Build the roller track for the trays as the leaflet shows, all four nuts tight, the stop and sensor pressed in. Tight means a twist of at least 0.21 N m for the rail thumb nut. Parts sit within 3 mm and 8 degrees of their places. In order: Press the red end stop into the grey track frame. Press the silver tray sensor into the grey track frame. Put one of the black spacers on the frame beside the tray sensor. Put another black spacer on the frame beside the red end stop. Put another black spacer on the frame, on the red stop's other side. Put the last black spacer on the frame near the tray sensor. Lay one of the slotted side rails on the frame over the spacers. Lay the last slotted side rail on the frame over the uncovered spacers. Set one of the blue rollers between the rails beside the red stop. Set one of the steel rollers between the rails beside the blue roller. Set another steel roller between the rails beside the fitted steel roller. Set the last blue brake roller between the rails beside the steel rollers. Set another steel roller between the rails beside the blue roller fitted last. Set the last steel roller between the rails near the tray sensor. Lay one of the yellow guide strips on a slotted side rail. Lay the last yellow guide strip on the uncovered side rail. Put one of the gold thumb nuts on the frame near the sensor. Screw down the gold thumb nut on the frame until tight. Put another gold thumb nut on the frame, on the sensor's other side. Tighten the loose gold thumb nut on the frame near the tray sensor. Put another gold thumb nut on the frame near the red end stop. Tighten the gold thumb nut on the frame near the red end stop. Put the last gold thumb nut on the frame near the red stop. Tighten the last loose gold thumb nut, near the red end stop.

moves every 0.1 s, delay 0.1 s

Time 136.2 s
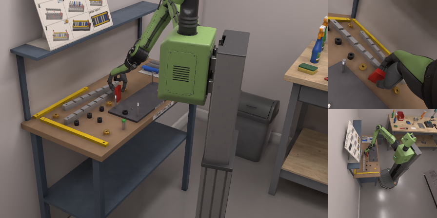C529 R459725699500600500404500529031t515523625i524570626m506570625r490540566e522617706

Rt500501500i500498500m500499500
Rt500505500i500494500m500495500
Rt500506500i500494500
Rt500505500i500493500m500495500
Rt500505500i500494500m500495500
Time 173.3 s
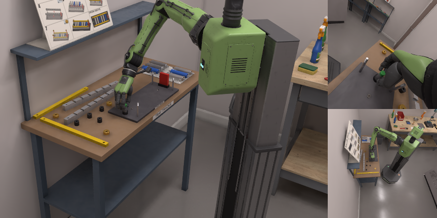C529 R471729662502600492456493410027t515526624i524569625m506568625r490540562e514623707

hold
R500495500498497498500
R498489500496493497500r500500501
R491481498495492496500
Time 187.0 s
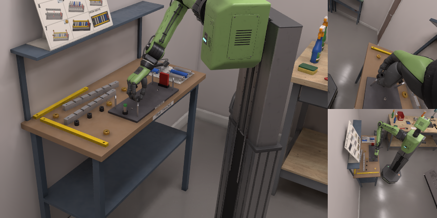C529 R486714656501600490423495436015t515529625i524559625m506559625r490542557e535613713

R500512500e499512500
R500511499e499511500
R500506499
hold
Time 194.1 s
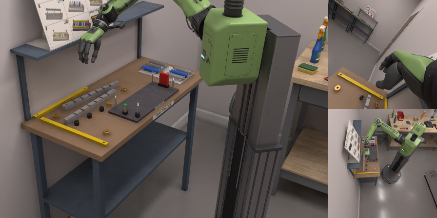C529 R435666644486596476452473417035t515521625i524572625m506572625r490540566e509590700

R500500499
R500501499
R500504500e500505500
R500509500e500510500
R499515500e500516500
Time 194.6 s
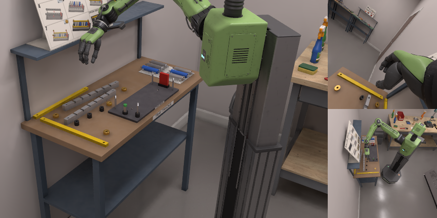C529 R435668644486596476452473417035t515521625i524572625m506572625r490540566e509592700

R499519499e500520500
R500523499e500523500
R500527500e500524501
R500528500e500525501
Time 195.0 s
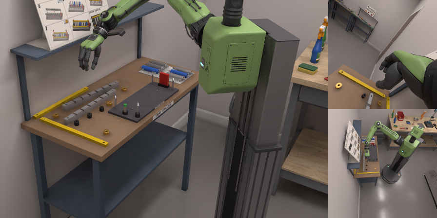C529 R435677644486596476452473417035t515521625i524572625m506572625r490540566e509602700

R500527499e500524501
R499524499e500523500
R499522499e500522500
R499523499e500522500
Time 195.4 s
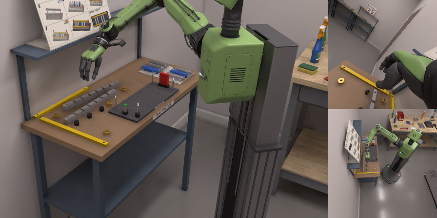C529 R435688644486596477452473417035t515521625i524572625m506572625r490540566e509612700

R499523499e500523500
R499523499e500522500
R499524499e500523500
R499523499e500523500
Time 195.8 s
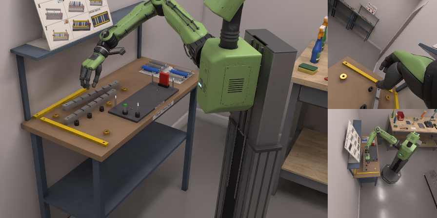C529 R435698644486596477452473417035t515521625i524572625m506572625r490540566e509622700

R499523499e500523500
R499523500e500522500
R499524500e500523500
R499523499e500522500
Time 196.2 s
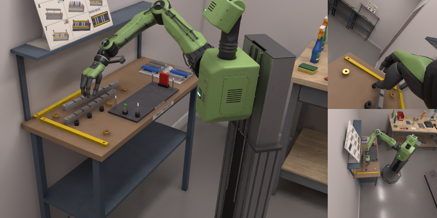C529 R435708644486596477452473417035t515521625i524572625m506572625r490540566e509632700

R499523499e500522500
R499521499e500522500
R499517499e500520499
R499511499e500514499
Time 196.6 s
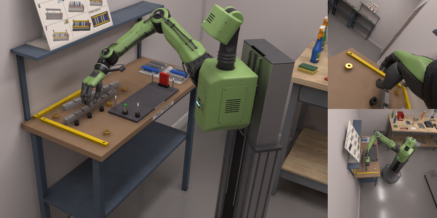C529 R435717644486596477452473417035t515521625i524572625m506572625r490540566e509642700

R500506500
hold
hold
hold
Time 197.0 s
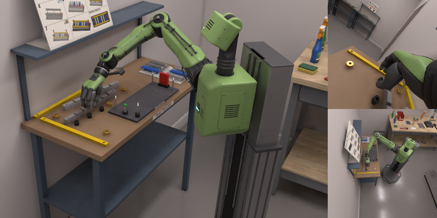C529 R435720644486596476452472417035t515521625i524572625m506572625r490540566e509643700

hold
R495504507503502497500
R490507515506503495500
R486510521508504493500
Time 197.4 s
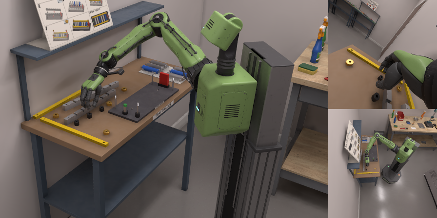C529 R433721648489597480449478417035t515521625i524572625m506572625r490540566e507641697

R486511524509504491500
R490512521508503492500
R494512515506502494500
R497512509505501496500
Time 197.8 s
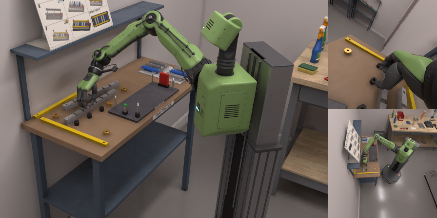C529 R430726657500600491444493418035t515521625i524572625m506572625r490540566e500639692

R498511504504501498500
R499509501503502499500
R500507500
R500504500501501500500
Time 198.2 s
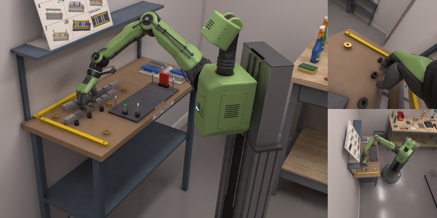C529 R430730658503600495442498419035t515521625i524572625m506572625r490540566e498640690

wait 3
R500500500
hold
hold
R503504494500501501500
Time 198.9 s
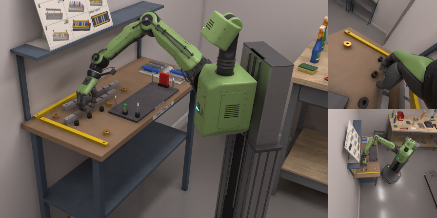C529 R430731658503600496441498419035t515521625i524572625m506572625r490540566e497640690

R505507489500502501500
R505509489501503501500
R503510493502504501500
R501511497502504501500
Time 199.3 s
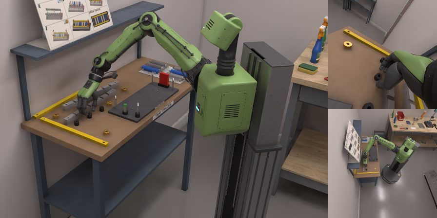C529 R431734655501600497438498422035t515521625i524572625m506572625r490540566e497640689

R500510499502503501500
R500508500502502501500
R500505500
R501502500501501500500
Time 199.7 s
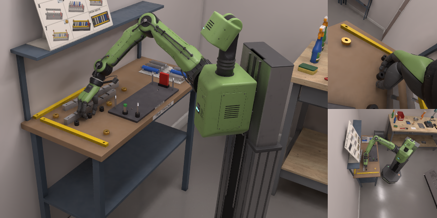C529 R431738655500600500435500424035t515521625i524572625m506572625r490540566e496641689

hold
hold
Rt500506500i500496500m500496500
Ri500495500m500495500
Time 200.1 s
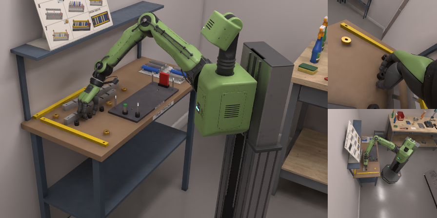C529 R431738655500600500435500424033t515523625i524571625m506571625r490540566e496640689

Rt500506500i500495500
Rt500505500i500495500m500495500
Rt500505500i500495500m500495500
Rt500505500i500495500m500495500
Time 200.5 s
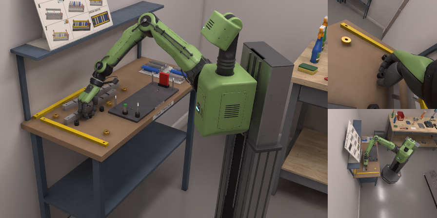C529 R431738655500600500435500424019t515530625i524564625m506564625r490540566e496640689

Rt500505500i500495500m500495500
Rt500500499i500499500m500498500
Rt500505498i499498499m500499499
Rt501510497i499496498m500497498r500500497
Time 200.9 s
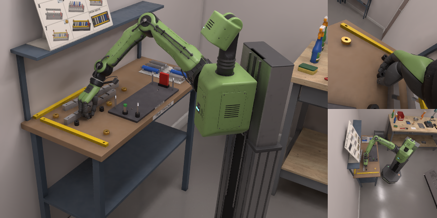C529 R431738655500600500435500424016t515531624i524562626m506562625r490540566e496640689

Rt501512497i499495498
Rm500496498r500500497
Rr500500497
hold
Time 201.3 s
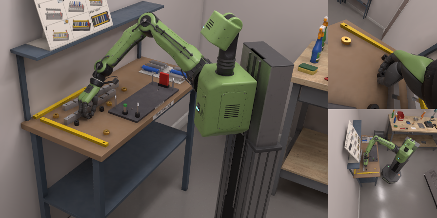C529 R431738655500600500435500424014t515533624i524562625m506562625r490540562e496640689

Rr500500497
R500499499
R500497499r500501497
R500493500e501494501
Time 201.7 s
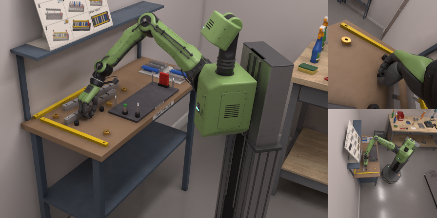C529 R431738655500600500435500424014t515533624i524562625m506562625r490541559e496640688

R500487500e501489501
R500483500r500501498e501484501
R500478500e501480501
R501474500e501478501
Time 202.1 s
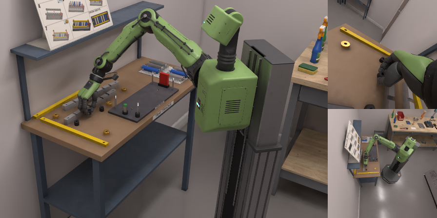C529 R431731655500600500435500424014t515533624i524562625m506562625r490542556e496633689

R501471500e502476501
R501473500e501477501
R501476500e501478501
R502476500e501478501
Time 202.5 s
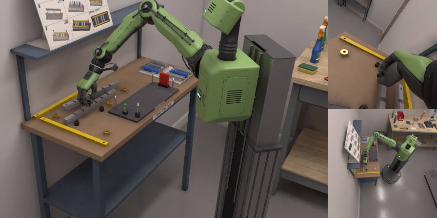C529 R431719654500600499435499424014t515533624i524562625m506562625r490542556e496623689

R502476500e501478501
R502476500e500478501
R502476500e500478500
R501476500e500478500
